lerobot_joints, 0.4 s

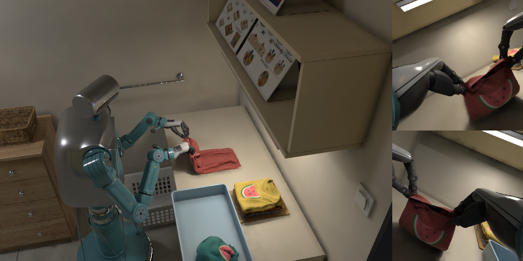R joints 29 12 -43 126 -13 -66 50, 516 -4 154, 51 37 -77, 83 3 56, 1, tips 15 36 126, 22 51 126, 4 52 126. L joints 13 3 -4 133 19 -63 7, 519 139 153, 51 -38 -77, -82 4 -56, 0, tips 15 -38 126, 22 -51 126, 4 -50 126. Torso joints 263. Base. Camera 295 -1434 1378, 14 79 -60, 98 -20 -3
{"right_j1.pos": 29.2, "right_j2.pos": 12.1, "right_j3.pos": -43.0, "right_j4.pos": 125.5, "right_j5.pos": -13.0, "right_j6.pos": -66.3, "right_j7.pos": 50.3, "right_grip.pos": 1, "right_thumb_x.pos": 15.1, "right_thumb_y.pos": 36.0, "right_thumb_z.pos": 125.8, "right_index_x.pos": 22.1, "right_index_y.pos": 51.3, "right_index_z.pos": 126.0, "right_middle_x.pos": 3.5, "right_middle_y.pos": 52.1, "right_middle_z.pos": 125.9, "left_j1.pos": 12.6, "left_j2.pos": 3.1, "left_j3.pos": -3.7, "left_j4.pos": 132.7, "left_j5.pos": 18.9, "left_j6.pos": -62.8, "left_j7.pos": 7.5, "left_grip.pos": 0, "left_thumb_x.pos": 15.2, "left_thumb_y.pos": -38.3, "left_thumb_z.pos": 125.7, "left_index_x.pos": 22.2, "left_index_y.pos": -50.7, "left_index_z.pos": 125.8, "left_middle_x.pos": 3.7, "left_middle_y.pos": -49.9, "left_middle_z.pos": 125.7, "t1.pos": 262.8, "forward.pos": 0.0, "left.pos": 0.0, "turn_left.pos": 0.0}

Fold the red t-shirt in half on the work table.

{"right_j1.pos": 35.2, "right_j2.pos": 12.3, "right_j3.pos": -42.7, "right_j4.pos": 123.1, "right_j5.pos": -6.4, "right_j6.pos": -71.0, "right_j7.pos": 51.7, "right_grip.pos": 0, "right_thumb_x.pos": 16.3, "right_thumb_y.pos": 58.0, "right_thumb_z.pos": 117.9, "right_index_x.pos": 19.6, "right_index_y.pos": 38.1, "right_index_z.pos": 120.6, "right_middle_x.pos": 4.3, "right_middle_y.pos": 44.8, "right_middle_z.pos": 122.2, "left_j1.pos": 18.9, "left_j2.pos": 5.1, "left_j3.pos": -4.9, "left_j4.pos": 130.1, "left_j5.pos": 18.6, "left_j6.pos": -69.3, "left_j7.pos": 12.2, "left_grip.pos": 0, "left_thumb_x.pos": 16.7, "left_thumb_y.pos": -59.3, "left_thumb_z.pos": 118.2, "left_index_x.pos": 19.9, "left_index_y.pos": -38.1, "left_index_z.pos": 121.1, "left_middle_x.pos": 4.4, "left_middle_y.pos": -44.0, "left_middle_z.pos": 122.7, "t1.pos": 262.4, "forward.pos": 0.0, "left.pos": 0.0, "turn_left.pos": 0.0}
